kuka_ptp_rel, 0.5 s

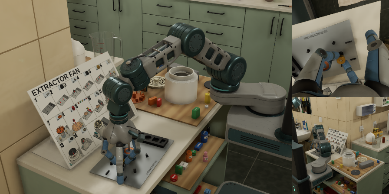R joints -25 -43 46 71 0 63 36, 392 518 47, 0 0 -100, 85 53 0, 17, tips 0 -16 156, 98 0 155, 0 20 157, -98 0 156. Torso joints 521. Base. Camera -175 1287 797, 46 -75 -47, -86 -51 -1

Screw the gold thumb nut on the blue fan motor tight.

PTP_REL {A1 -2.37, A2 3.04, A3 -0.97, A4 1.80, A5 -0.12, A6 -0.87, A7 26.98}
GRIP(2.1)
